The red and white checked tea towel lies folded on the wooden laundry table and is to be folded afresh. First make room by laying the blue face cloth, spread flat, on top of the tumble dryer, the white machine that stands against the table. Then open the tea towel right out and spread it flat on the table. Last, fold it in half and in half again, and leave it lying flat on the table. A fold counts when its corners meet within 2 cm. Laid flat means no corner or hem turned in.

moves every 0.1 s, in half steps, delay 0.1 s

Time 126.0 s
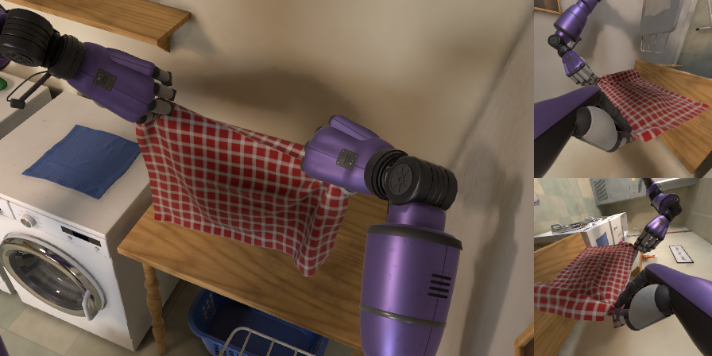C545 R556678445527567569409494541000t527568718i538593720m507591719r478588713l452591691e546694288 L443678488527567569413487547000t526433719i536409721m506410720r478412712l452408691e279638472

hold
hold
hold
hold
R494502485497500499500 L492498486498500501500
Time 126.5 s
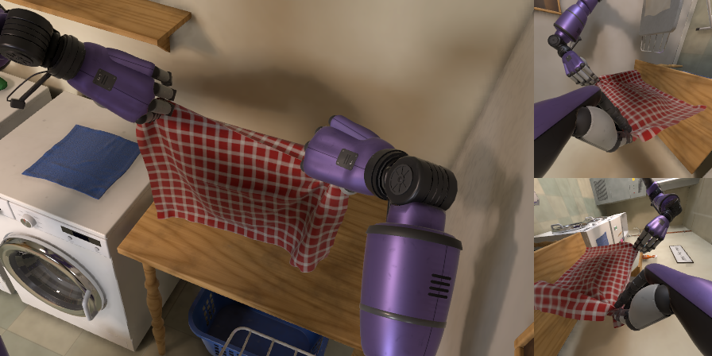C545 R556678445527567569409494541000t527568718i538593720m507591719r478588713l452591691e546694288 L443678488527567569413487547000t526433719i536409721m506410720r478412712l452408691e279638472

R488508468496500500500 L486502469496500502500
R477514444494498501500 L475504445492500502500e497506504
R470520426490498503500 L470506426488500504500
R464524415486496503500 L464506415489498506500
R463526413484496504500 L463510413488498507500e499502503
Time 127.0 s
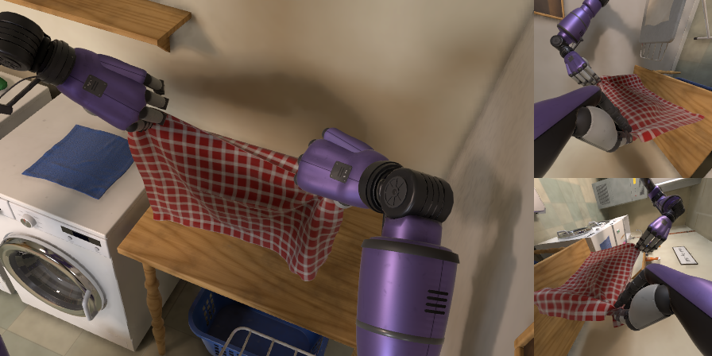C545 R552682434526571566409495541000t527568718i538593720m507591719r478588713l452591691e545696281 L439680477526571565413489548000t526433719i536409721m506410720r478412712l452408691e276636471

R466530414482496505500 L463512418486500508500e499502503
R468530418484496504500 L465512421486500508500
R475536441487496505500 L473522442489500506500
R488542468490496503500 L486534469494500506500
R501550502494496501500 L500548504
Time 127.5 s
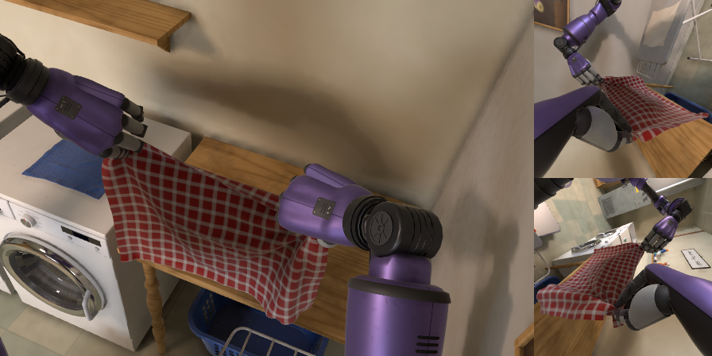C545 R543691413524578558408498540000t527568718i538593720m507591719r478588713l452591691e541699265 L430684456524578558413490549000t526433719i536409721m506409720r478412712l452408691e273633470

R511558526497496499500 L511558528500502504500e516542526
R516558539502496499500 L514560540504502503500
R517556541505496497500 L515554544506502499500
R520550546507498496500 L516552551506502499500
R522548554505498497500 L519548558505500497500
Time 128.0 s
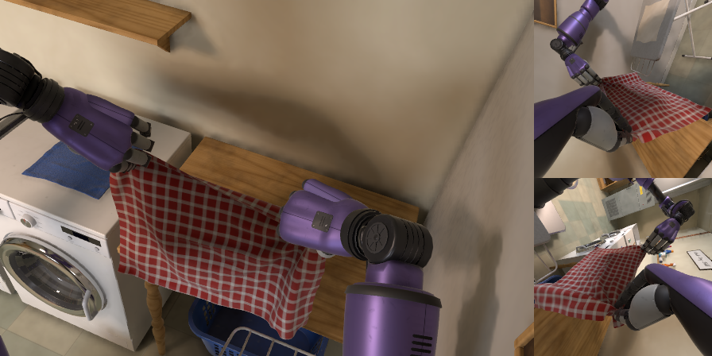C545 R545707420523577559407500537000t527568718i538594720m507591719r478588713l452591691e541701264 L432699463523577559414487550000t526433719i536409721m506409720r478412712l452408691e275639474

R525546559505500497500 L524548567505500497500e514552526
R528544565507500496500 L526546570505500497500e513550525
R527540563507500496500 L523542569507500496500
R528538565507502496500 L524540571507500496500
R526542566506502494500e514500565 L522546572507500496500e513548520
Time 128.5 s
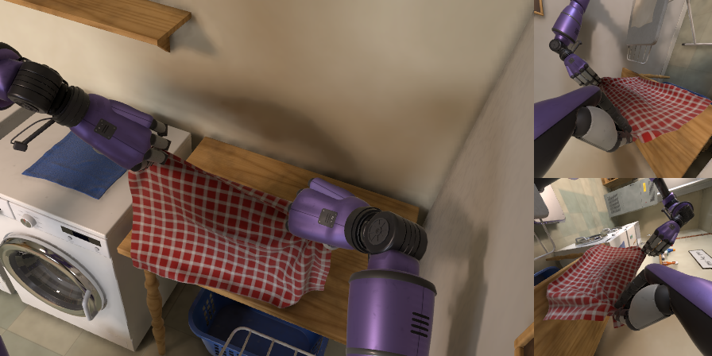C545 R552719437523574563406499535000t527568718i538594720m507591719r478588713l452591691e544701274 L439712481524574563415486550000t526433719i536409721m506409720r478412712l452408691e277649478

R526546566508502494500 L524548571506500494500e516556521
R527544563509502495500 L523546569
R525548559506504499500 L523550569504498495500
R526548561 L524554571503496494500
R526550561504504500500e508506575 L524558567e526566518
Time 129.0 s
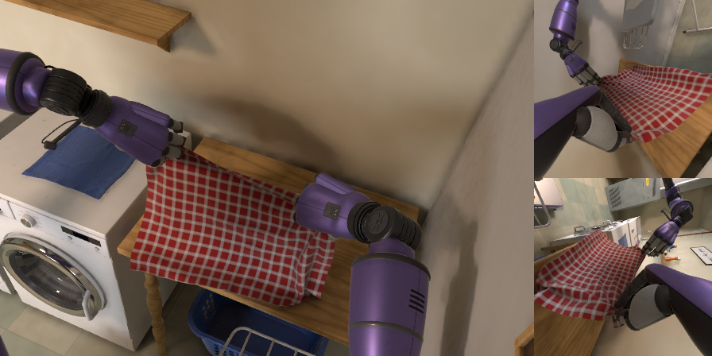C545 R560732456524572565407499536000t527568718i538594720m507591719r478588713l452591691e546702286 L446725501525572565414486549000t526433719i536409721m506409720r478412712l452408691e282660483

R524550562 L522556567502498495500e528560515
R523550560505506497500 L522554567503496494500
R525550559505506497500 L522556567
R525552559504504498500 L522558567503498494500
R525552559504504500500 L525558568503496494500e533572507
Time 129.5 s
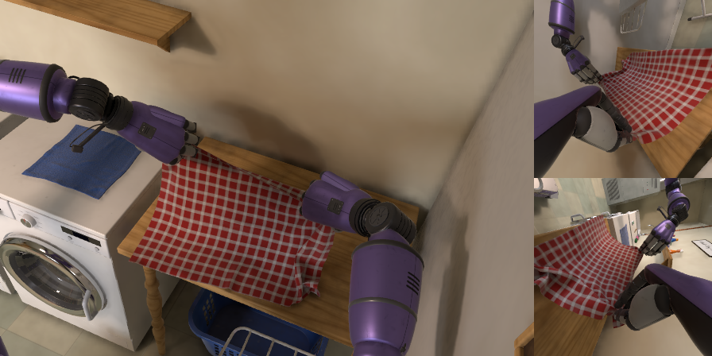C545 R567746474525571566408496538000t527569718i538594720m507591719r478588713l452591691e548705301 L454741520525571566412488547000t526433719i536409721m506409720r478412712l452408691e288672485

R522552559504506500500 L522558567503496494500e536566504
R522548554 L521554561502496492500
R523544551504506498500 L518552560502496492500
R519548549504506500500 L516558560502496495500
R521550548504508500500 L518558559502494492500
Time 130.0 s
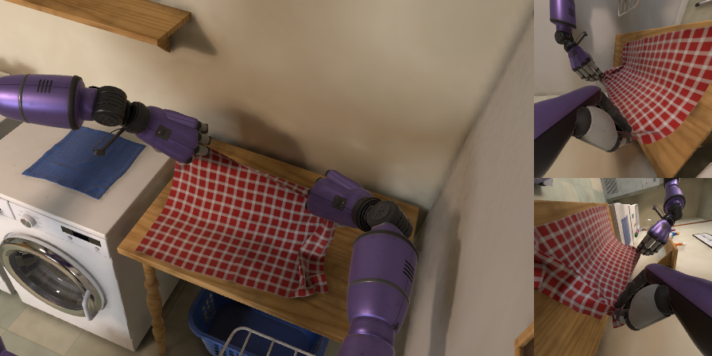C545 R573759489524571567408494539000t526569718i538594720m507591719r478588713l452591691e547710319 L461755536525571566411491544000t526433719i536409721m506409720r478412712l452408691e295686486

R523548547502508499500e484526585 L518556556502494492500
R520544546502506499500e480524590 L516552555502494492500e545570487
R517542545504506498500 L514552552502494492500
R516542539504506498500 L512548548502494492500
R514542526502506499500 L509546534
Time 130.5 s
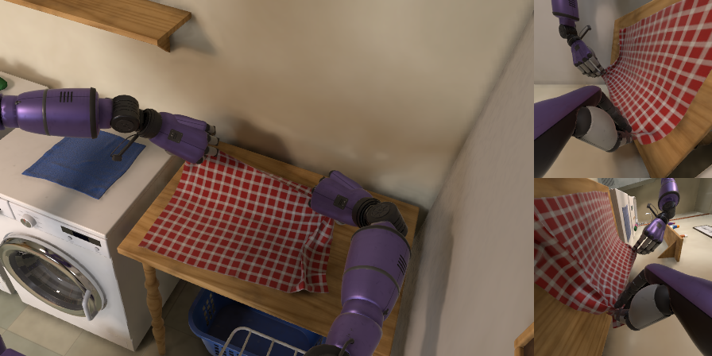C545 R578774504524570567410490543000t526569718i538594720m507591719r478588713l452591691e544716335 L467772554526571565409496540000t526433719i536409721m506408720r478412712l452408691e304700485

R511538521502506499500 L502542526504496495500
R509536513 L500538518504496495500
R508534511501506497500 L500538516504496495500
R507532510502506499500 L500536516503496496500
R506532511e475518554 L499534514
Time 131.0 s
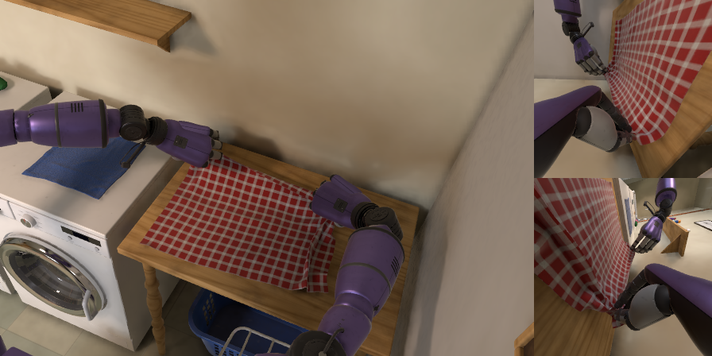C545 R581785511525570567411488545000t526569718i538594720m507591719r478588713l452591691e540722344 L470784561526571566408499538000t526433718i536409721m506408721r478412712l452408691e310711482

R507522505e476516553 L498524508
R505510502e476516549 L496514505
Re480510547
R500500496 L493498499
hold
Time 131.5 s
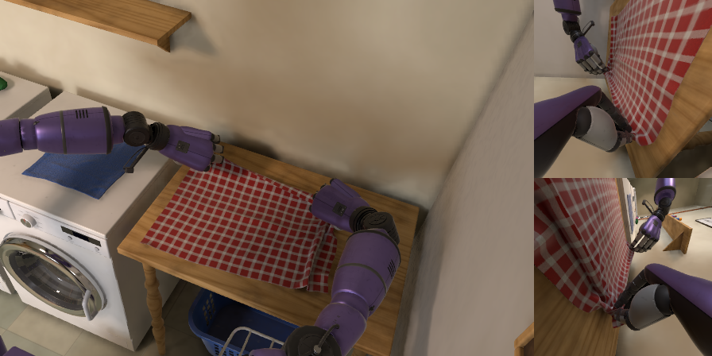C545 R582790513525570567412487545000t526569718i538594720m507592719r478588713l452591691e539725348 L471790563527570566407500538000t526433718i536409721m506408721r478412712l452408691e312717480

R502500495500502500500
hold
hold
hold
hold
hold
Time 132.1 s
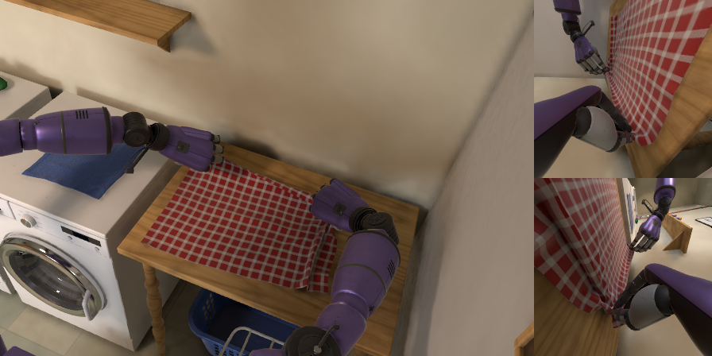C545 R582791513525570567412487546000t526569718i538594720m507592719r478588713l452591691e539725347 L471791564527570566407500538000t526433718i536409721m506408721r478412712l452408691e312717480

L493496499502496499500t503472490i499516494
Rt502518493i498490496m500498498r500505500l499505501 Lt502480492i500505498m501504496r500495501l499496500
Rt501499498i499507500m500511500r500510499l499514501 Lt501499497i500493500m501490499r500484501l498487500
Rt500482500i499517499m500519500r500518500l499520500 Lt501516499i500486498m501487499r500475502l497478500
Rt501478501i500516500m500520500r500523501l500520499 Lt501520501i500479500m500481500r501484500l500483500
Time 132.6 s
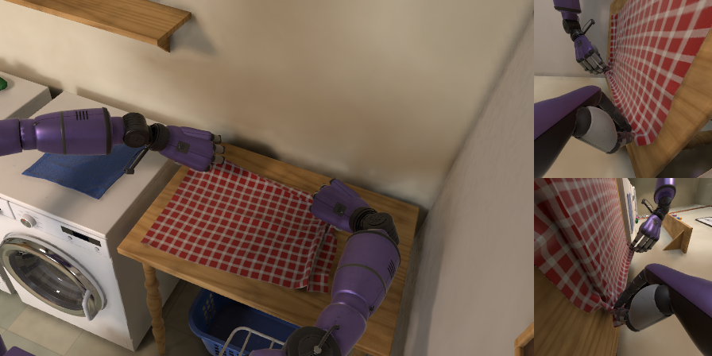C545 R583791513525570567412487546003t526570716i537598720m507598719r478596712l451601692e539725347 L471791564526570567407500537002t526432716i536406721m507402719r478401713l451399691e312716481

Rt500482501i500515499m500513500r500517500l500514499 Lt500518501i500483500m500485500r501488499l501488500
Rt500494501i500506500 Lt500506500i500489500m500491500r500495499l502493500
Rr500502500
hold
hold
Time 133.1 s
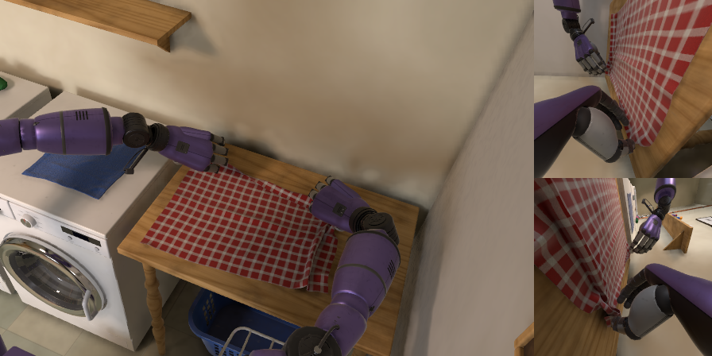C545 R583791513525570567412488546041t526548718i537615719m507615719r478616713l451619691e539725347 L470791564526570567407500536040t527452717i537385719m507384719r478384713l452381691e312716481

L496492493
R498488496 L494486492
R500476491 L491476491
R500454484 L488458486e507496496
R502438478500502500500t500499499i500502500m500501500r500502500l501502500 L485442481t500502500i500497500m500498500r500497500l500497500e503484501
R502436474499506503500t500490499i500510500m500510500r500510500l501510500 L482438478496496500500t500510500i500490500m500490500r500490500l500490500e503480501
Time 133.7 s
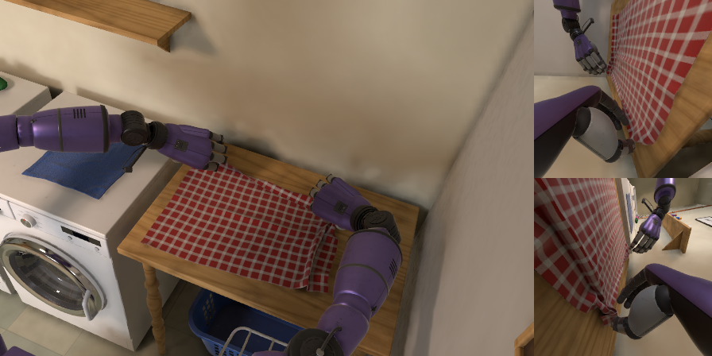C545 R583786512526570567412488546041t526549718i537615720m507615719r478616713l451619691e540723344 L469787563526569567407500536041t527452717i537385719m507384719r478384713l452381691e309713482

R501446472495510507500t500490500l500510500 L479448477490488498500m500491500e500482500
R502462470492516511500 L478464476486482499500t500506500e504484498
R502478465491522516500 L476478472481476499500e507486496
R500482462490524519500 L476482467478474496500e510488497
R500482462489526517500 L475486466478472496500e512492496
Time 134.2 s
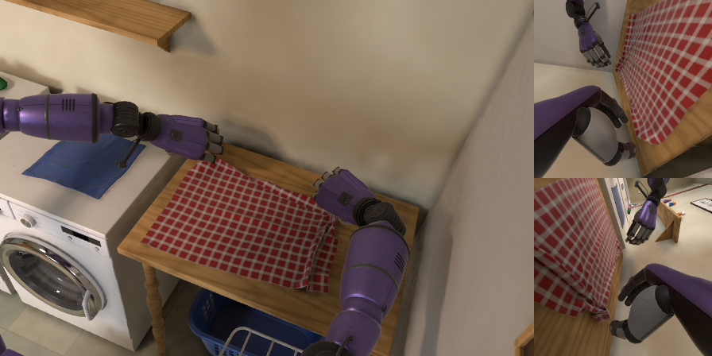C545 R584775504529576558421485560060t526539718i537625720m507625719r478626713l452629691e544714333 L464776558519575563403505523059t526461717i537375719m507375719r478374713l452371691e303700485

R498484462489526517500 L475486470478472498500e513500495
R498486462488526520500 L472490469477472499500
R503488462487526518500 L472490469478474498500
R501486463489524517500 L475486470478474498500
R498484462489526517500e499476514 L474488468477472499500
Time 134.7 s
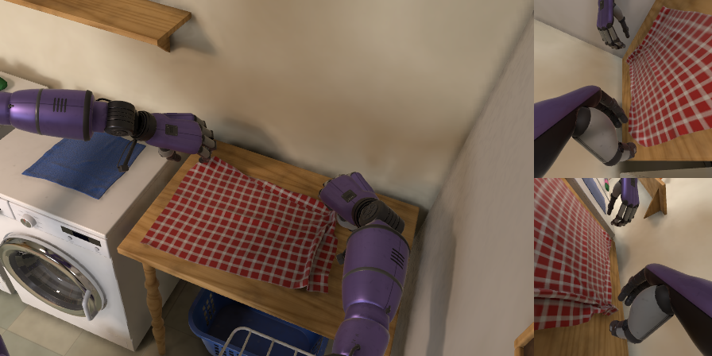C545 R585773493528587540444481581060t526539718i537625720m507625719r478626713l452629691e546706324 L456774549508587549401512494060t526461717i537375719m507375719r478374713l452371691e299694486

R501486463489526517500e498474517 L473490471477472499500
R504486464487526518500 L473492471478474498500
R503488462486526516500 L472492472478474498500e510502497
R501486463486526516500 L473488471477474499500
R501486463486526516500 L473486471477474499500
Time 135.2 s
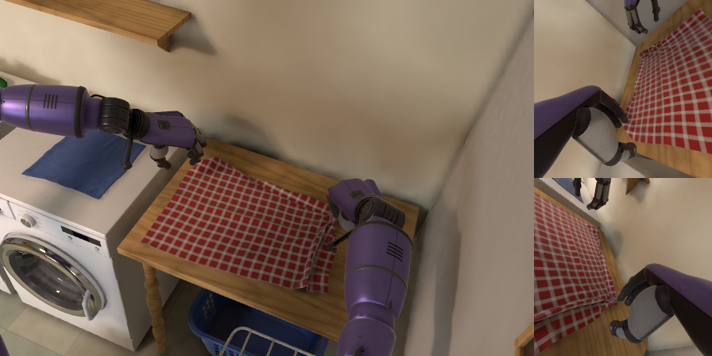C545 R585771482520596522471485595060t526539718i537625720m507625719r478626713l452629691e547698318 L449772541501595530407513464060t526461717i537375719m507375719r478374713l452371691e295690487

R503488462486526516500 L472492472477472499500
R504490464486528516500 L471494475478472501500
R504490464488526516500 L473492474478476501500
R502488465490524515500 L476490472479478500500
R501492472490518510500 L479494477484482500500
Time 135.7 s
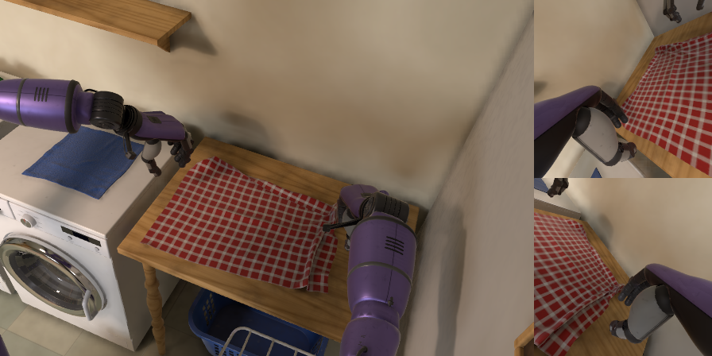C545 R586769471506600506500494600060t526539718i537625720m507625719r478626713l452629691e547693316 L441770532500600509421506439060t526461717i537375719m507375719r478374713l452371691e291688488

R500494482492510506500 L485498485489488501500
R500498491495504503500 L492500493493494504500
R498498496
hold
hold
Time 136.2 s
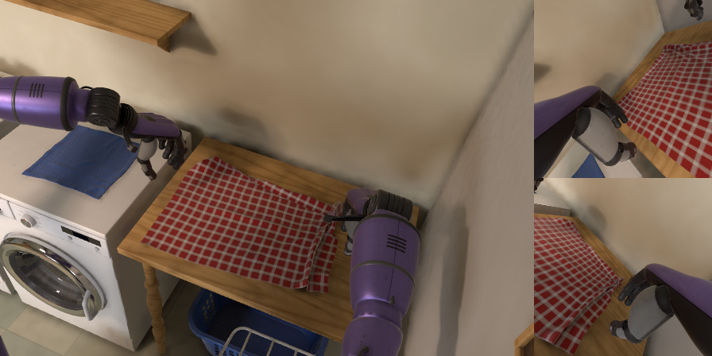C545 R586768467500600500511500599060t526539718i537625720m507625719r478626713l452629691e547692316 L438769529501600500428500430060t526461717i537375719m507375719r478374713l452371691e290688488

hold
hold
hold
R500500496
hold
hold
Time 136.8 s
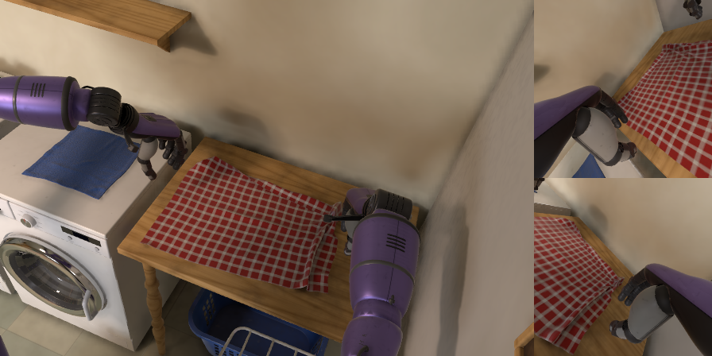C545 R586768467500600500510500599060t526539718i537625720m507625719r478626713l452629691e547692316 L438769529500600500428500431060t526461717i537375719m507375719r478374713l452371691e290688488

hold
R487512484500502500500 L494510463500496500500e508508498
R475526470500506500500 L488524427500490500500e506506499
R473532462500506500500e502510490 L488530409503488501500e512512501
R474530464503504501500e502506490 L490528413501490502500e517512498
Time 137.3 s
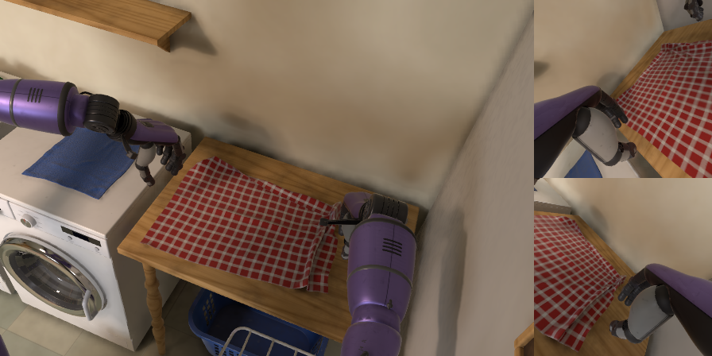C545 R583771464501600499513501599061t526539718i537625720m507625719r478626713l452629691e547693312 L437772521501600500431500428060t526461717i537375719m507375719r478374713l452371691e289687488

R473530467501504502500 L489530415497490504500e520514496
R472534465499504503500 L488532414496490505500e527516495
R475534466499504503500 L488532414496492505500e533520494
R478530467497504504500 L490528422497492506500e535518493
R484514479 L492518450
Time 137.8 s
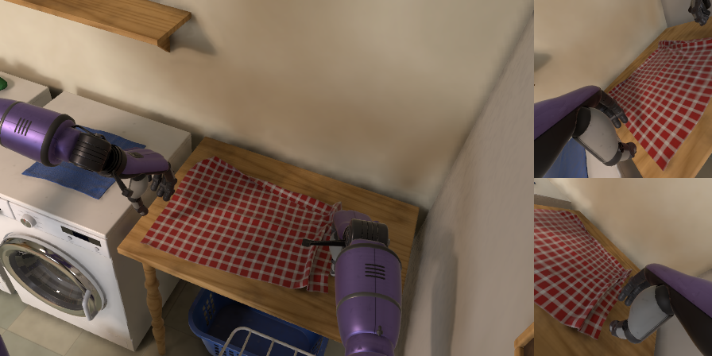C545 R577780456501600501518499598061t526539718i537625720m507625719r478626713l452629691e547696300 L434780501503600501439503421060t526461717i537375719m507375719r478374713l452371691e290687488

R493506490498500501500 L497508481
hold
hold
hold
R499498498 L498498496
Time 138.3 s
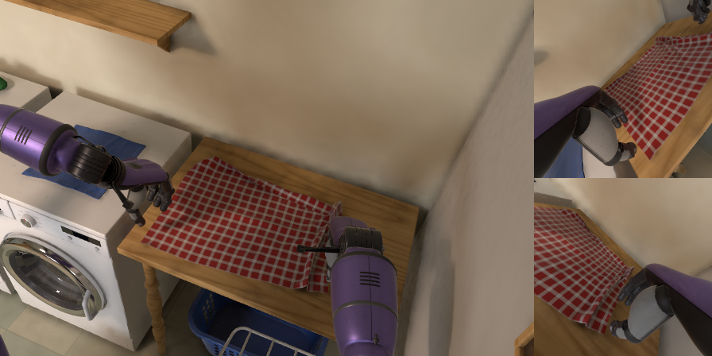C545 R575783452501600501519499598061t526539718i537625720m507625719r478626713l452629691e547697297 L433783492500600500441500419060t526461717i537375719m507375719r478374713l452371691e293687487

hold
L498498496
hold
hold
hold
R492506502 L505506493
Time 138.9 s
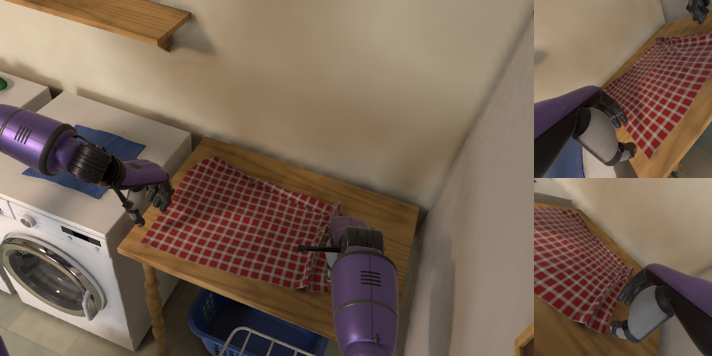C545 R575783452500600500519500598061t526539718i537625720m507625719r478626713l452629691e547697297 L433783492500600500441500419060t526461717i537375719m507375719r478374713l452371691e293687487

R483516507 L515516485
R478530509 L521530480
R476538510 L522538482
R480538506 L517540484e528534494
R489534501500500500500 L507534492
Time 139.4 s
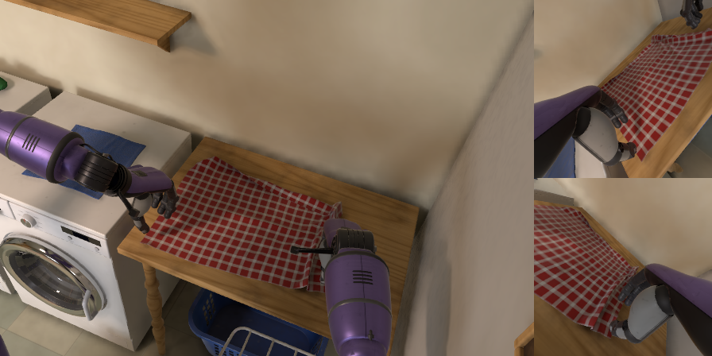C545 R570789455500600500519500598061t526539718i537625720m507625719r478626713l452629691e548698300 L437789489499600499441499419060t526461717i537375719m507375719r478374713l452371691e298691486

R496522497 L502522495
R498514496 L497514495
L498506496
hold
hold
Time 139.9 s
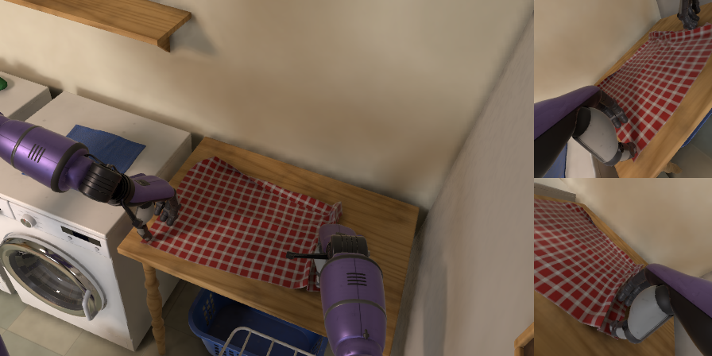C545 R569796455500600500519500598061t526539718i537625720m507625719r478626713l452629691e548699301 L439795488500600500441500419060t526461717i537375719m507375719r478374713l452371691e300694486

hold
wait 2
R499504498 L499504498
R499510498 L499512498
R498514496 L498516496
R498512496 L498512496
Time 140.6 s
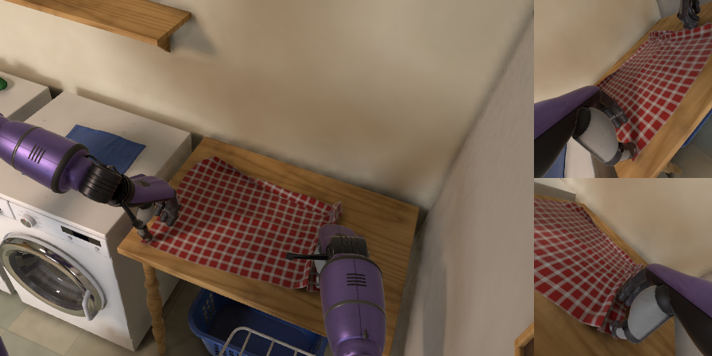C545 R569797455500600500519500598061t526539718i537625720m507625719r478626713l452629691e548700301 L439797488500600500441500419060t526461717i537375719m507375719r478374713l452371691e300695486

R498510496 L498508496
hold
Lt500501501
hold
Rt500507500i500496500m500496500r500495500l500495500 Lt500496500i500503500m500504500r500505500l500503500
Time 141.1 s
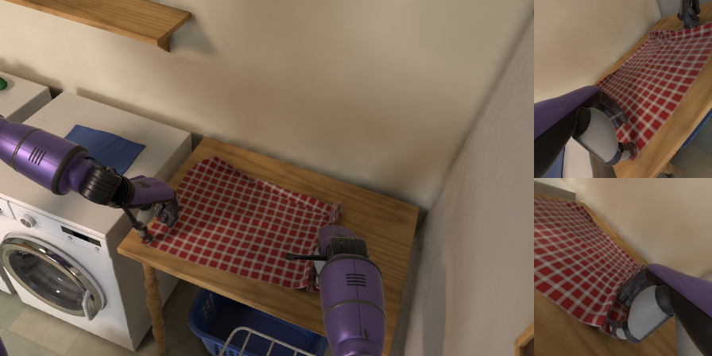C545 R569798455500600500519500598060t526538718i537625719m507625719r478626713l452629691e548700302 L439798488500600500441500419059t526461717i536375719m507375719r478374713l452371691e300696486

Ri500495500 Lt500495500i500504500m500505500l500504500
Rt500507500i500495500m500496500r500494500l500494500 Li500504500m500505500r500505500l500504500
Rt500506500i500495500m500496500r500494500l500495500 Lt500495500i500504500m500505500r500505500l500504500
Rt501506500i500495500m500496500r500494500l500495500 Lt500495500i500504500m500505500r500505500l500504500
Rt501506500i500494500m500496501r500494500l500495500 Lt500495500i500504500m500505500r500505500l500505500
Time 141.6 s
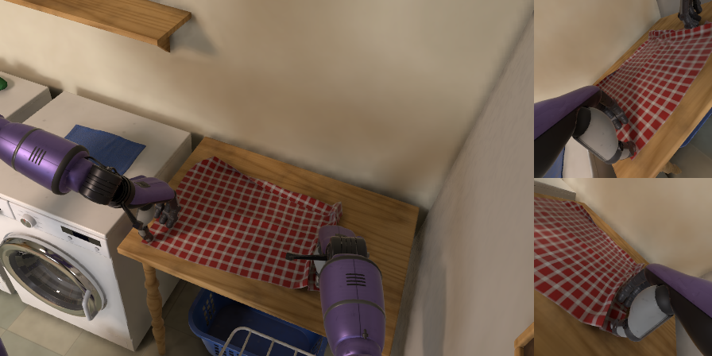C545 R569797455500600499519501598050t526544718i537620720m507620719r478619713l452622691e548700302 L439797488500600500441500419051t526457718i536379719m507381719r478381713l452376691e300696486

Rt500500499i500494500m500496500r500494500l500495500 Lt500495500i500505500m500505500r500505500l500505500
Ri500494500m500495500r500494500l500495500 Lt500494500i500505500m500505500r500505500l500505500
Ri500494500m500494500r500494500l500495500 Lt501494500i500505500m500505500r500505500l500506500
Ri500494500m500495500r500494500l500495500 Lt501494500i500505500m500505500r500505500l500506500
Ri500493500m500495500r500494500l500495500 Lt501493500i500505500m500505500r500505500l500506500
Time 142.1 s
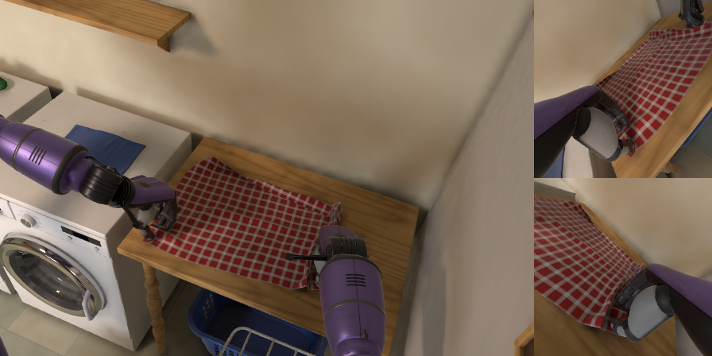C545 R569797456500600500519500598042t526545717i536612720m507613719r478609713l451614691e548700302 L439797488500600499441500419038t526451718i536385719m507389719r478389713l452384692e300696486

Ri500492499m500495500r500494500l500495500 Lt500493500i500505500m500505500r500505500l500506500
Ri500492499m500495500r500494500l500495500 Lt500492499i500505500m500506500r500505500l500506500
Ri500492499m500495500r500494500l501495500 Lt500492499i500505500m500506500r500505500l500506500
Ri500494500m500495500r500494500l501495500 Lt501493500i500505500m500506500r500506500l500506500
Ri500494500m500495500r500494500l500495500 Lt501495500i500505500m500506500r500506500l500506500
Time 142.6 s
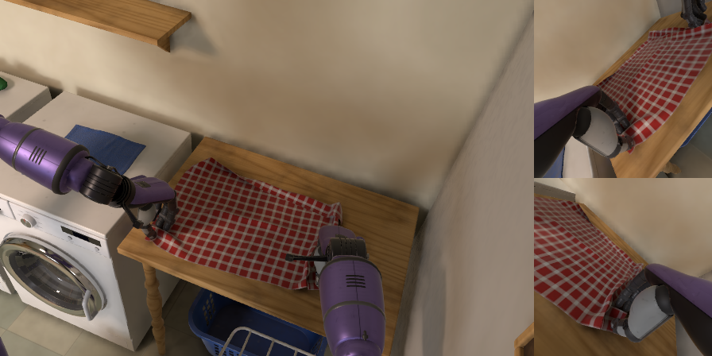C545 R569798456500600500519500598032t526545717i537603720m507604719r478599713l452606691e548700301 L439797488500600500441500419020t526442718i536393719m507398720r478398713l452394692e300696486

Ri500494500m500495500r500494500l500496500 Lt500494500i500505500m500506500r500506500l500506499
Ri500493500m500495500r500494500l500495500 Lt500494500i500506500m500506500r500506500l500506499
Ri500492499m500495500r500495500l500495500 Lt500493499i500505500m500506499r500506500l500506500
R499510494i500491499m500494500l500495500 Lt501492499i500506500m500506499r500506500
Ri500492499m500494500l500495500 Lt501492499i500506499m500506499l500504500
